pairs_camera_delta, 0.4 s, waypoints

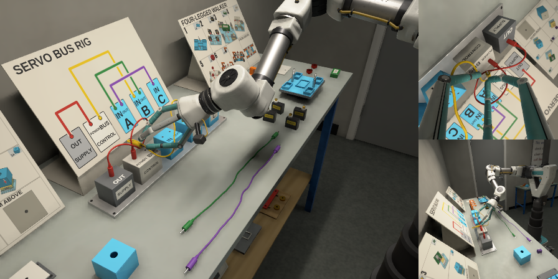R -173 -2 883, -81 40 43, -57 -71 -42, 11, tips 0 -26 200, 5 3 195, -4 1 194. Base. Camera 610, -1 -82 -57

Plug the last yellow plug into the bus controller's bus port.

position x=+8 y=+6 z=-1 rotation rx=-0.6 ry=-2.1 rz=+3.1 grip=-4 thumb thumb_x=+0 thumb_y=+0 thumb_z=+0 index index_x=-7 index_y=-2 index_z=-3 middle middle_x=+6 middle_y=+0 middle_z=-2 | base forward=+0 left=+0 turn_left=+0.0
